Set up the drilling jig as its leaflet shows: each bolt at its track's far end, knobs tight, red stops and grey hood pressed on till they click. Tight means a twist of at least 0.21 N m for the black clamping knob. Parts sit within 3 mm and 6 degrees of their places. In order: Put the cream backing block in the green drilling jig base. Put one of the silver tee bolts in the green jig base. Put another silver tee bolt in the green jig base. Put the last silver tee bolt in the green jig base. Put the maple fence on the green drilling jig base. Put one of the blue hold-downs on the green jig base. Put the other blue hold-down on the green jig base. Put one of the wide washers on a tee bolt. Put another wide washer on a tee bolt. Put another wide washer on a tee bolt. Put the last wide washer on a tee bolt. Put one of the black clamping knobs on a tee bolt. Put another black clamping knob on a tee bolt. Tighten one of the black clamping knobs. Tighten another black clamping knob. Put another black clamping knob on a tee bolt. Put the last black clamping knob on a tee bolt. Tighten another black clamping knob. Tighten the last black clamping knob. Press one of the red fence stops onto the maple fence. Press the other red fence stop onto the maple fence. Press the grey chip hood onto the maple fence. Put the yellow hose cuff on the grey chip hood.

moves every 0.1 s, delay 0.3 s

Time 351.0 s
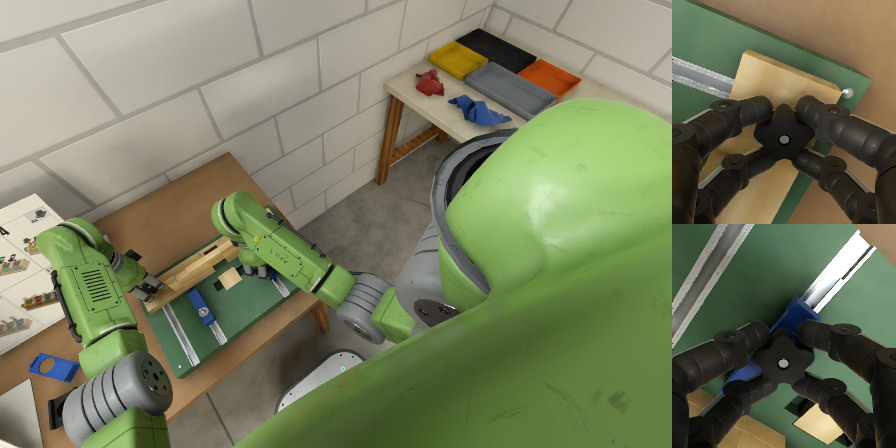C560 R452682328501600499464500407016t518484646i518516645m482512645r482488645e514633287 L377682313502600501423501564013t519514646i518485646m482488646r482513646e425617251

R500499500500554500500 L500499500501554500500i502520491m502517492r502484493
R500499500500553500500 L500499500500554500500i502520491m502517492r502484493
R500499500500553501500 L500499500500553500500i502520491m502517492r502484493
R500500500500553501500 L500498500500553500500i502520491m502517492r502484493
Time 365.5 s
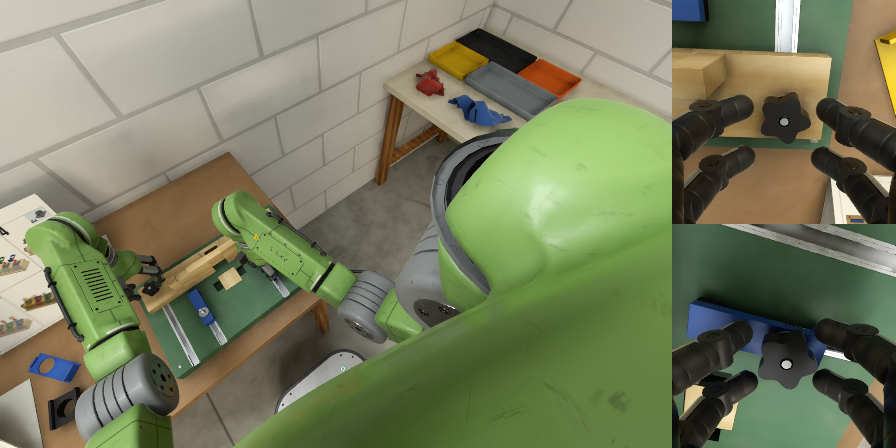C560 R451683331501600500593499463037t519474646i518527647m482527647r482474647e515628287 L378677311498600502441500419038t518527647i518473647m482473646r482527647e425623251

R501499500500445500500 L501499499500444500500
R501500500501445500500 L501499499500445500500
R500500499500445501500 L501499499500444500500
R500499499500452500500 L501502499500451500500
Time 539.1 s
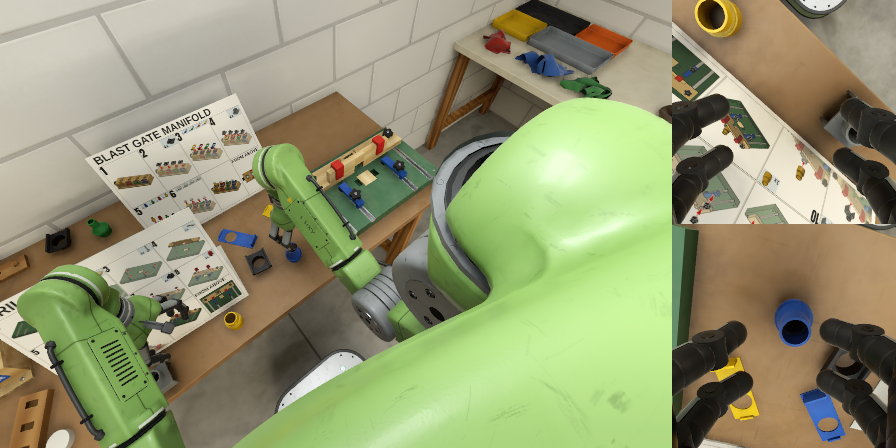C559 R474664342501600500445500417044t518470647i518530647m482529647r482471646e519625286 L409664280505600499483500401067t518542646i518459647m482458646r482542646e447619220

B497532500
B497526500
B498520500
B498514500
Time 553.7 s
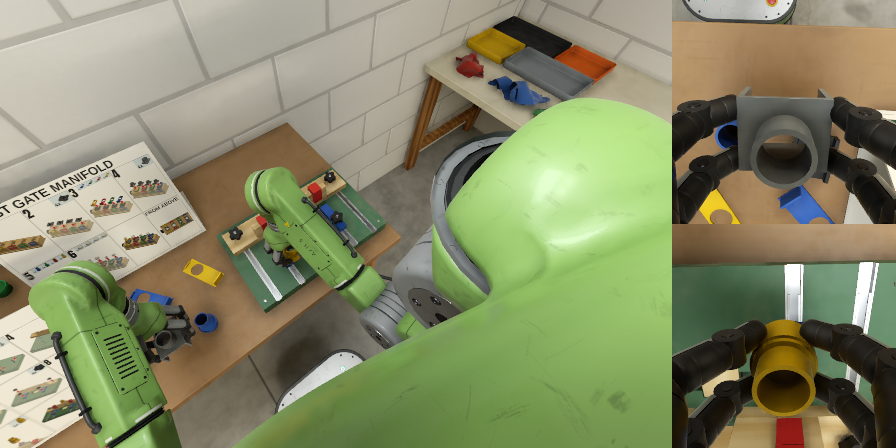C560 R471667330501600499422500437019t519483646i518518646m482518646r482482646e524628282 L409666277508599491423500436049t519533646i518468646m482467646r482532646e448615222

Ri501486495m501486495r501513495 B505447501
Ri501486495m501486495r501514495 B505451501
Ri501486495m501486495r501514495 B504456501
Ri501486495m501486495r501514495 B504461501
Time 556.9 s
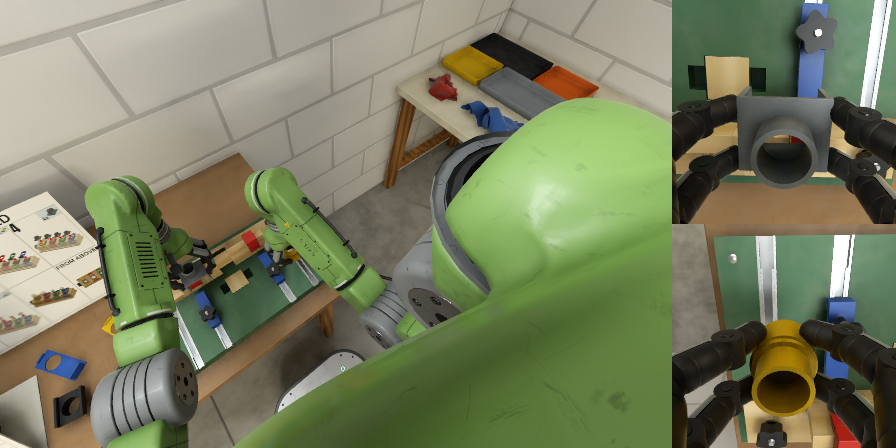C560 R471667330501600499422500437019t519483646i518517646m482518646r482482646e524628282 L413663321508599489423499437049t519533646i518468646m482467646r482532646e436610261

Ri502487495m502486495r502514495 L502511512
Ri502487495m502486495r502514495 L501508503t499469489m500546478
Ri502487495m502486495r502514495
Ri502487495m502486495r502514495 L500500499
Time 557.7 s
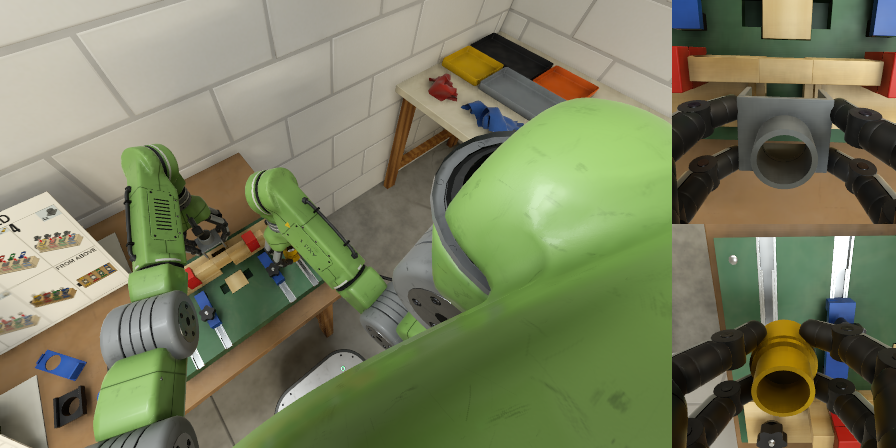C560 R471667330501600499422500437019t519482646i518517646m482518646r482482646e524628282 L415667338508599491423500437049t518533646i518468646m482467646r482532646e434608272

Ri502487495m502486495r502514495 L499502498501499500500
Ri502487495m502486495r502514495 L499506498
Ri502487495m502486495r502514495 L500511498500499501500
Ri502487495m502486495r502514495 L500514499
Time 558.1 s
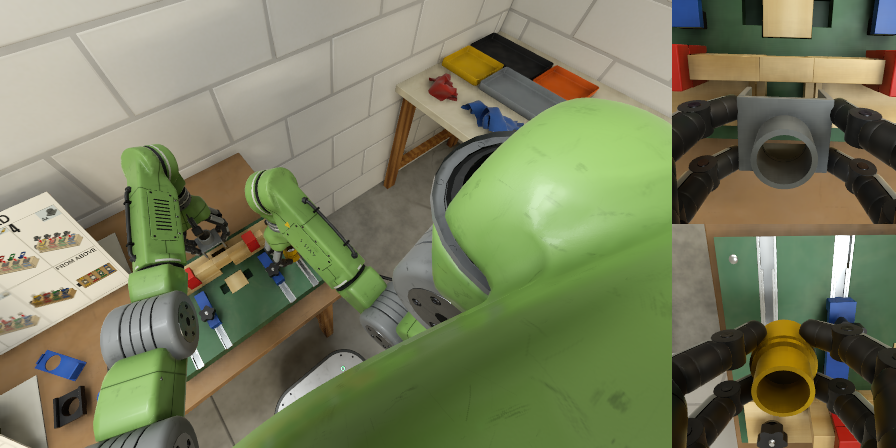C560 R471667330501600499422500437019t519482646i518517646m482518646r482482646e524628282 L415668338508599491423500437049t518533646i518468646m482467646r482532646e434608272

Ri502487495m502486495r502514495 L500516500500500500500
Ri502487495m502486495r502514495 L500516500
Ri502487495m502486495r502514495 L500515499
Ri502487495m502486495r502514495 L500513498
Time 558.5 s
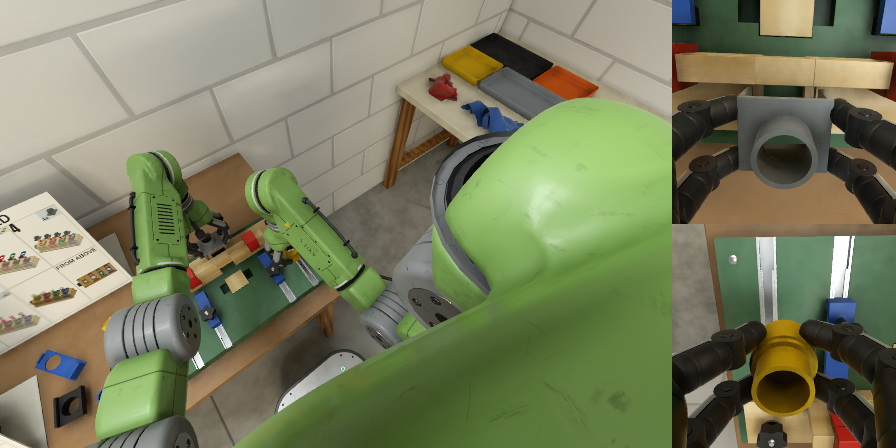C560 R471667330501600499422500437019t519482646i518517646m482518646r482482646e524628282 L415672338507599491423500436049t518533646i518468646m482467646r482532646e434610272

Ri502487495m502486495r502514495 L500509497
Ri502487495m502486495r502514495 L501505497
Ri502487495m502486495r502514495 L501504498
Ri502487495m502486495r502514495 L501504499
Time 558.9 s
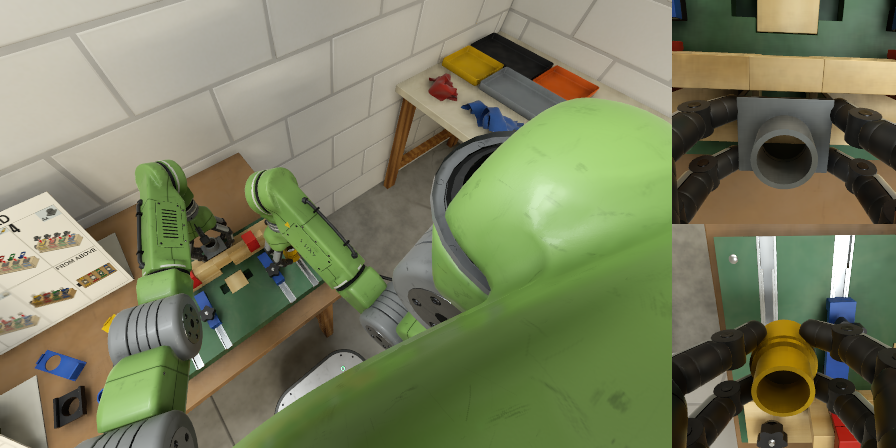C560 R471667330501600499422500437019t519482646i518517646m482518646r482482646e524628282 L415679338507599491423500436049t518533646i518468646m482467646r482532646e434612272

Ri502487495m502486495r502514495 L501504499
Ri502487495m502486495r502514495 L500503499
Ri502487495m502486495r502514495 L500504499
Ri502487495m502486495r502514495 L499505499
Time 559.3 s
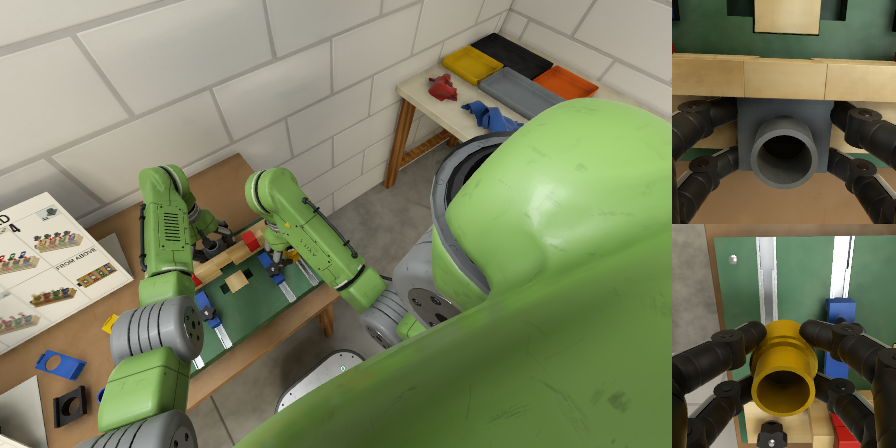C560 R471667330501600499422500437019t519482646i518517646m482518646r482482646e524628282 L415681337507599491423500436049t518533646i518468646m482467646r482532646e434613272

Ri502487495m502486495r502514495 L499505499
Ri502487495m502486495r502514495
Ri502487495m502486495r502514495
Ri502487495m502486495r502514495
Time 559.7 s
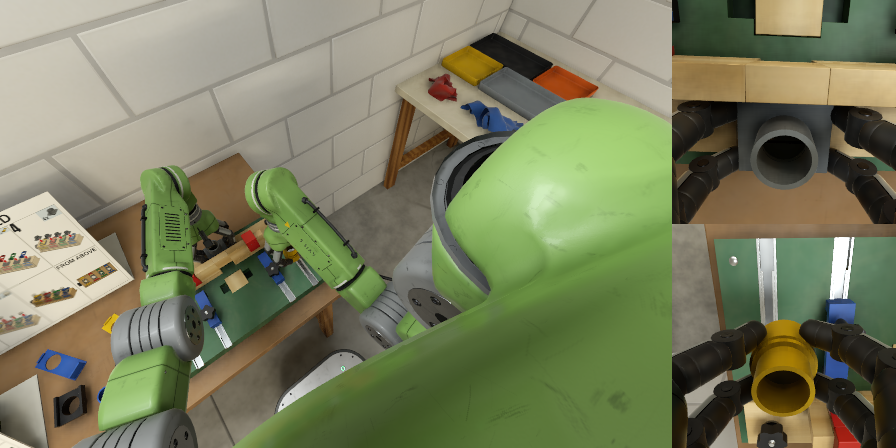C559 R471667330501600499422500437019t519482646i518517646m482518646r482482646e524628283 L415682338507599492423500436049t518533646i518468646m482467646r482532646e434613273

Ri502487495m502486495r502514495 L499504499
Ri502487495m502486495r502514495 L499502499
Ri502487495m502486495r502514495 L499500498
Ri502487495m502486495r502514495 L499498499
Ri502487495m502486495r502514495 L499497499
Ri502487495m502486495r502514495
Ri502487495m502486495r502514495
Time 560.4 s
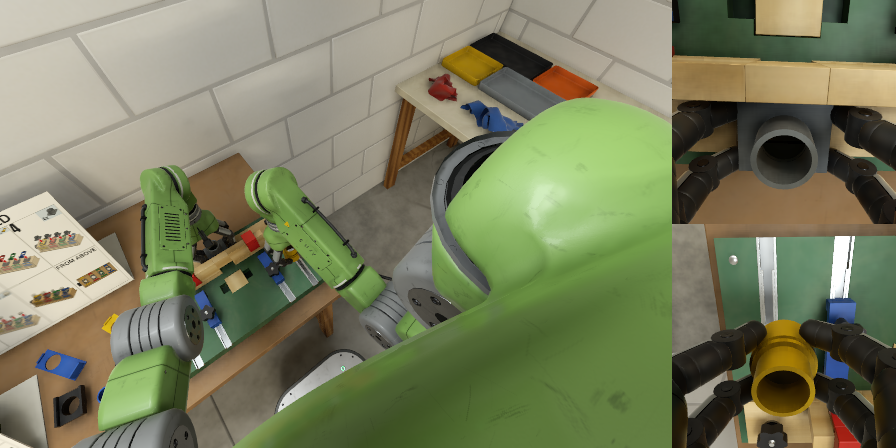C560 R471667330501600499422500437019t519482646i518517646m482518646r482482646e524628282 L415682337507599491423500436049t518533646i518468646m482467646r482532646e434613272

Ri502487495m502486495r502514495 L499497499
Ri502487495m502486495r502514495
Ri502487495m502486495r502514495 Lt500479495i500532490m500532489r500468490
Ri502487495m502486495r502514495 Lt500495499i500508499m500508499r500492499
Ri502487495m502486495r502514495 Lt500501500i500499500m500499500r500501500
Ri502487495m502486495r502514495 Lt500501500i500499500m500499500r500501500
Ri502487495m502486495r502514495 Lt500502500i500499500m500499500r500501500
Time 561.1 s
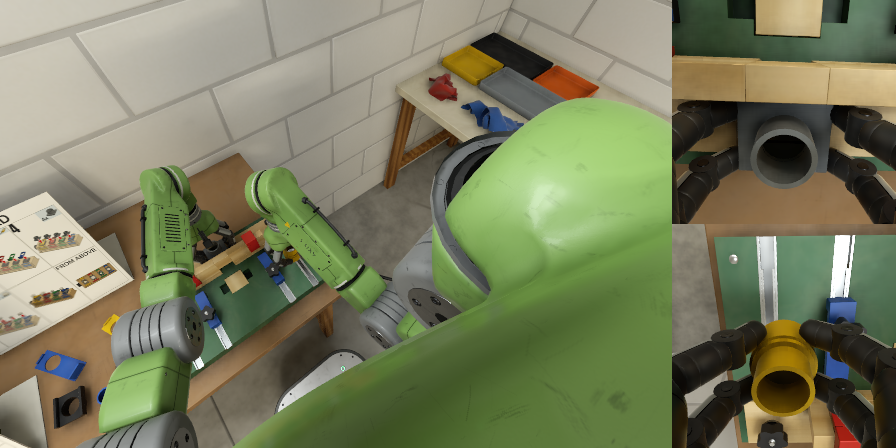C560 R471667330501600499422500437019t519482646i518517646m482518646r482482646e524628282 L415682337507599491423500436050t518533646i518467646m482467646r482533646e434613271

Ri502487495m502486495r502514495 Lt500502500i500499500m500499500r500502500
Ri502487495m502486495r502514495 Lt500506500i500494500m500494500r500507500
Ri502487495m502486495r502514495 Li500492500m500493500
Ri502487495m502486495r502514495 Lt500504500i500495500m500495500
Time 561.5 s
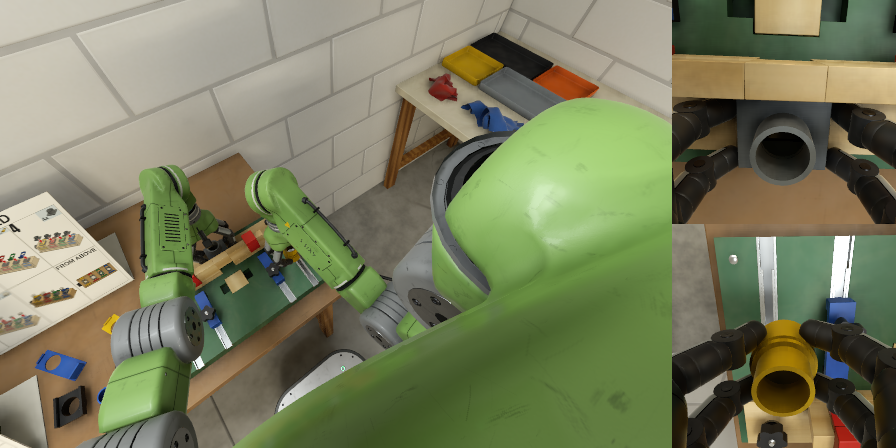C560 R471667330501600499422500437019t519482646i518517646m482518646r482482646e524628282 L415681337507599492423500436055t518535646i518464647m482464646r482535646e434613271

Ri502487495m502486495r502514495 Lm500498500
Ri502487495m502486495r502514495 L501496498
Ri503487495m502486495r502514495 L501486498
Ri503487495m502486495r502514495 L499476495
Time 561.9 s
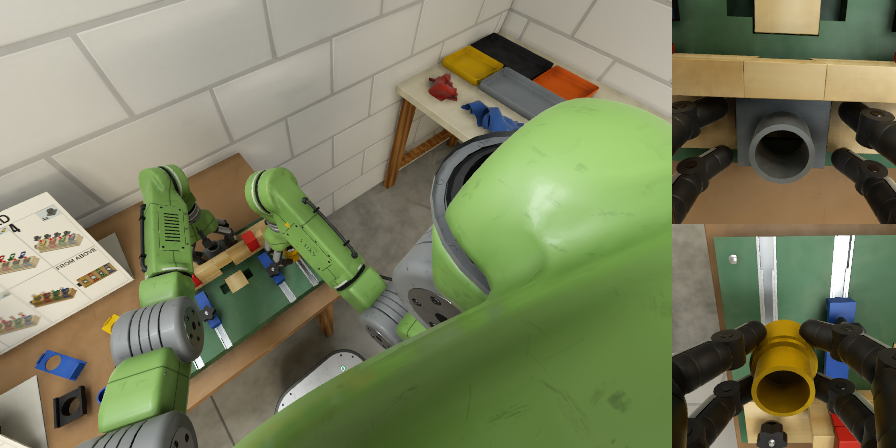C560 R471667330501600499422500437019t519482646i518517646m482518646r482482646e524628282 L415681337507599491423500436067t518541646i518458647m482458646r482541646e434613271

Ri503487495m502486495r502514495 L495468483501500501500e500494485
R496498499i503487495m503486495r503514495 L491468466501500501500
R484495501i503487495m503486495r503514495e488494509 L490478449502500502500
R468494503i503487496m503486495r503514495e478492516 L490491439502500502500
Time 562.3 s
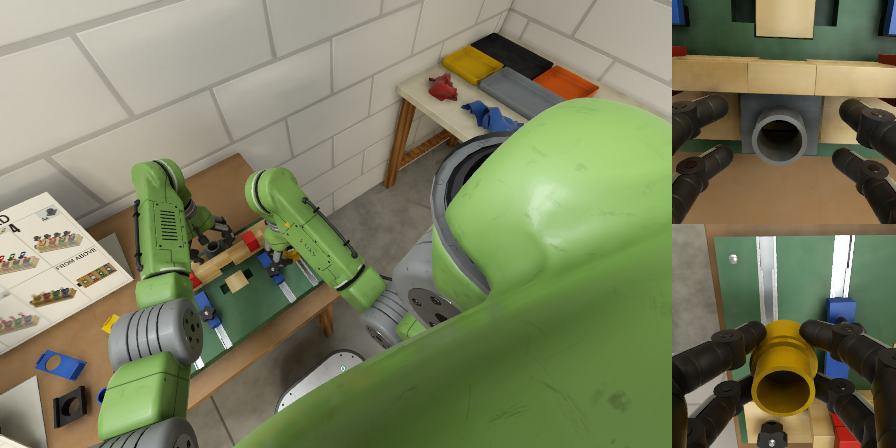C560 R471667330501600499422500437019t519482646i518517646m482518646r482482646e524628282 L414674336507599492423500436067t518541646i518458647m482458646r482541646e435612270

R454494505501500500500i503487496m503486495r503514495 L490501434502500502500
R445495506i503487495m503486495r503514495 L489506435502500502500
R440493507i503487495m503486495r503514495 L489508438502500503500
R440493507i503487495m503486495r503514495 L490507442501500503500
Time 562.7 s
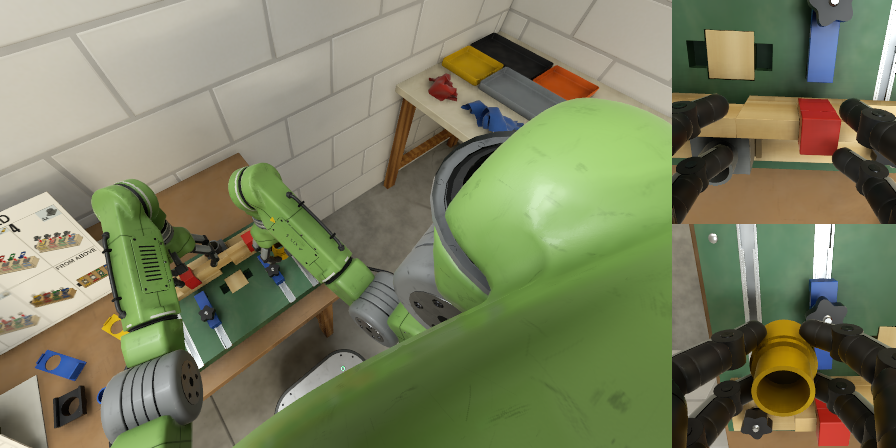C560 R459665332501600499422500438019t519482646i518517646m482518646r482482646e515625288 L410667312504600498423501436067t518541646i518458647m482458646r482541646e439617246

R442494508501500501500i503487495m503486495r503514495 L494505450500500502500
R445496509i503487495m503486495r503514495 L496505460500500501500
R452498507501501501500i503487495m503486495r503514495 L498504472500500501500
R463501505i503487495m503486495r503514495 L499503482
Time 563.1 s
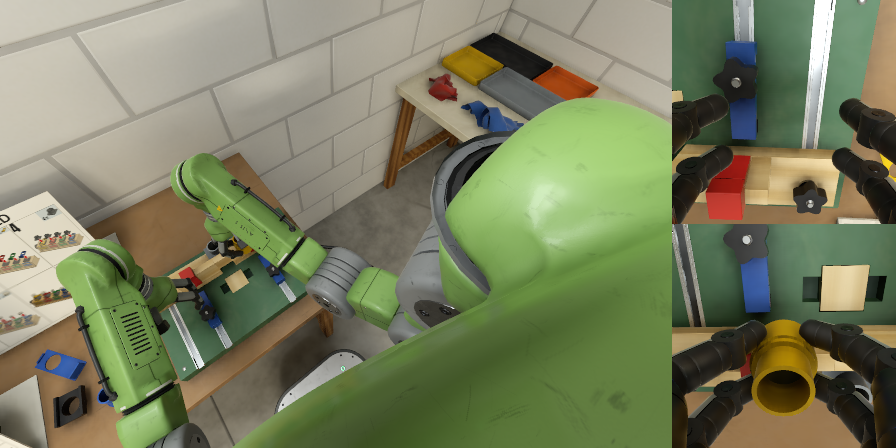C560 R434663335503600499422501438019t519482646i518517646m482518646r482482646e496621298 L406669288500600501423501436067t518541646i518458647m482458646r482541646e447622225

R478507503i503487495m503486495r503514495 L500501491
R490510501i503487495m503486495r503514495
R498507500i503487495m503486495r503514495
R501502500i503487495m503486495r503514495
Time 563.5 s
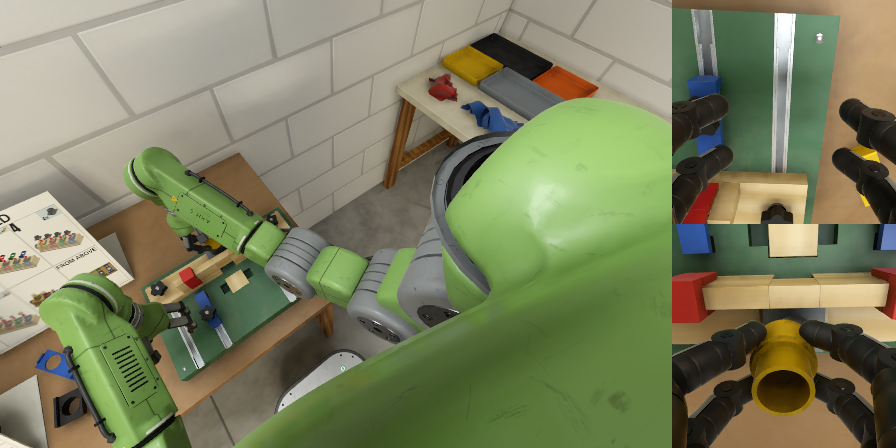C560 R418664337503600500421502438019t519482646i518517646m482518646r482482646e483616303 L406671280499600502423501436067t518541646i518458647m482458646r482541646e451623219

R502500499i503487495m503486495r503514495
Ri503487495m503486495r503514495
R500499499500500501500i503487495m503486495r503514495
Ri503487495m503486495r503514495
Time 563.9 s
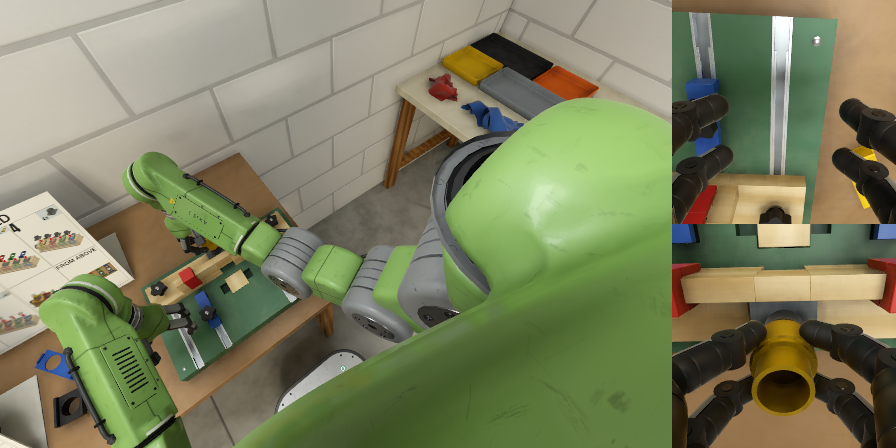C560 R417666337502600500421502438019t519482646i518517646m482518646r482482646e482616302 L405671280499600501423500436067t518541646i518458647m482458646r482541646e450623219

Ri503487495m503486495r503514495
R502500500i503487495m503486495r503514495
R503501500i503487495m503486495r503514495
R503503500i503487495m503486495r503514495
R502504499i503487495m503486495r503514495
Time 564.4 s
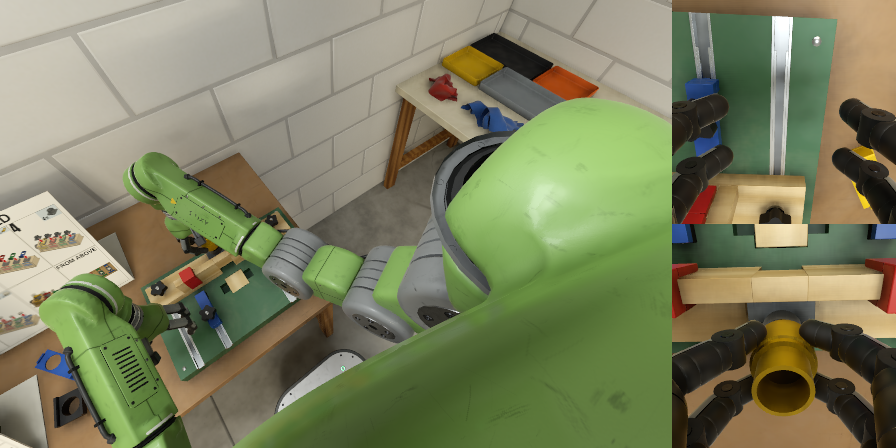C560 R417666337501600500421501438019t519482646i518517646m482518646r482482646e483617302 L405671280499600501423500436067t518541646i518458647m482458646r482541646e450623219

R502504499500500501500i503487495m503486495r503514495
R502504500i503487495m503486495r503514495
R502505500i503487495m503486495r503514495
R501505500i503487495m503486495r503514495
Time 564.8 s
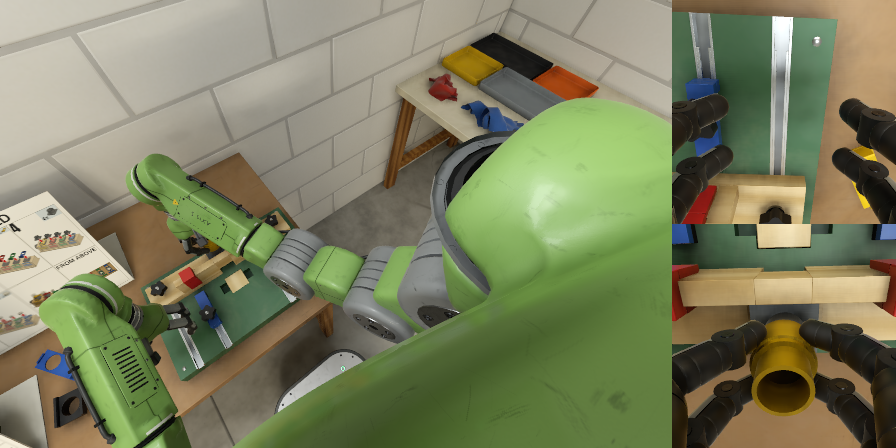C560 R417668337501600500421501438019t519482646i518517646m482518646r482482646e483618302 L405671280499600501423500436067t518541646i518458647m482458646r482541646e450623219

R501506499i503487495m503486495r503514495
R501507499i503487495m503486495r503514495
R501508499i503488495m503486495r503514495
R501508499i503488495m503486495r503514495
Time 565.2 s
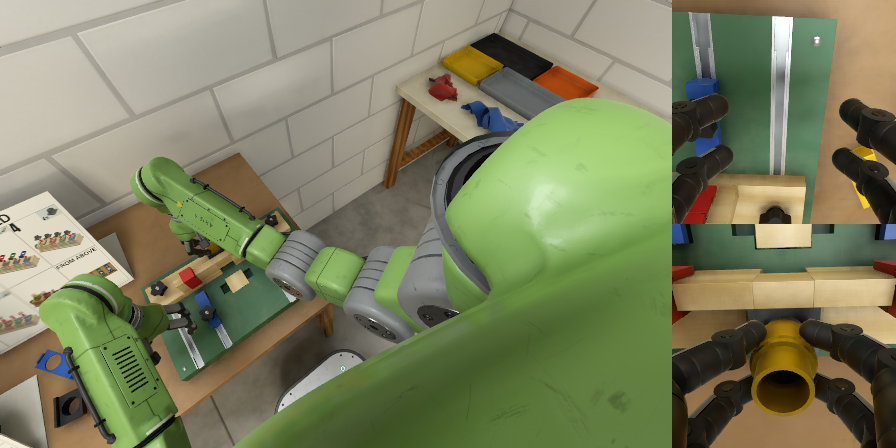C560 R417670337500600500421500438019t519483646i518517646m482518646r482482646e484619302 L405671280499600501423500436067t518541646i518458647m482458646r482541646e450623219

R501506499i503487495m503486495r503514495
R501503499i503487496m503486495r503514495
Ri503488496m503486495r503514495
Ri503488496m503486495r503514495
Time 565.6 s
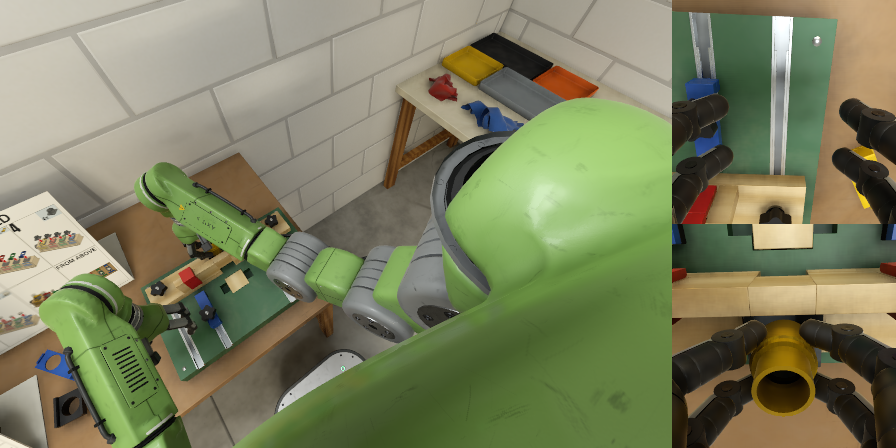C560 R417674337501600500421500438019t519483646i518517646m482518646r482482646e484620302 L405671280499600501423500436067t518541646i518458647m482458646r482541646e450623219

Ri503487496m503486495r503514495
R501501500t499514494i503480492m503479491r503521491
R501503500t499524488i502467482m502466481r502534481
R501505500t499529484i502461476m502460475r502540475
R501506500i502461476m502461475r502539475
R502507499i502462477m502461476r502539476
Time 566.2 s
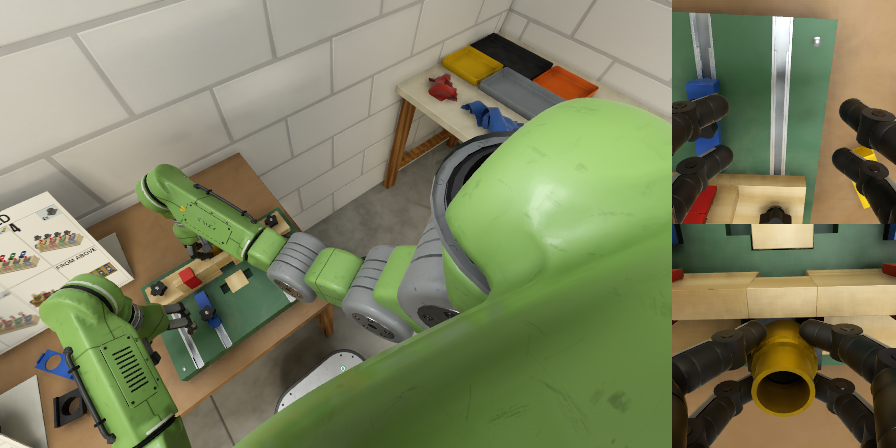C560 R417674337500600500421500438018t519483645i518517646m482517645r482483645e484620302 L405671280499600501423500436067t518541646i518458647m482458646r482541646e450623220

Ri502462477m502461476r502539476
Ri502462476m502461476r502539476
Ri502462477m502461476r502539476
Ri502462477m502461476r502539476
